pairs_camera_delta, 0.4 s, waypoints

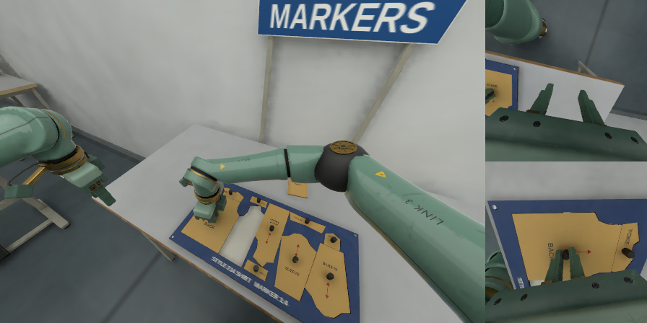R -94 181 533, 0 73 69, 25 -66 70, 13. L -379 95 437, 0 73 68, -90 -30 32, 49. Base. Camera 525, 0 -73 -68

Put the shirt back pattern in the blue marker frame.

R: position x=-1 y=+0 z=+1 grip=-12 | L: position x=+0 y=+0 z=+0 | base forward=+0 left=+0 turn_left=+0.0
